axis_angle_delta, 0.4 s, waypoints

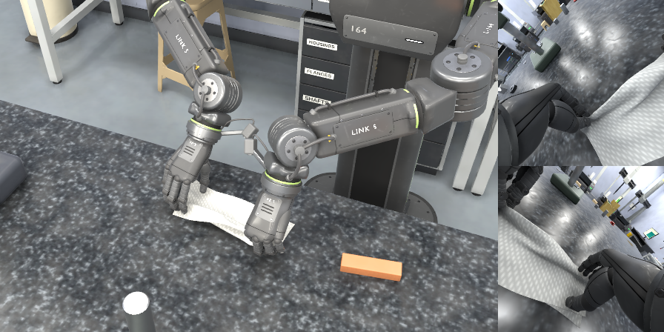R 572 -245 14, 4 -1 -100, 97 -22 4, 49, tips 12 10 105, 18 72 106, 4 72 106, -11 70 103, -24 73 92. L 632 -81 25, -17 3 -98, -97 15 18, 0, tips 13 -32 105, 18 -42 106, 4 -41 106, -11 -38 103, -23 -40 92. Camera 1239 143 836, -66 -27 -70, -38 93 0

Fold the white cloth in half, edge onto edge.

right position: -0.9 0.3 -0.1; rotation: -0.27 0.96 0.00 0.3; gripper: 6.6; thumb: 0.0 -1.3 -0.1; index: 0.0 0.4 -0.1; middle: 0.0 0.4 -0.1; ring: 0.0 0.6 -0.1; little: 0.0 0.5 -0.1
left position: 0.0 0.0 0.0; rotation: -0.19 0.67 0.72 0.4; thumb: 0.3 -2.6 -1.2; index: -0.2 1.6 -0.7; middle: 0.0 0.8 -0.4; little: 0.0 0.0 0.0
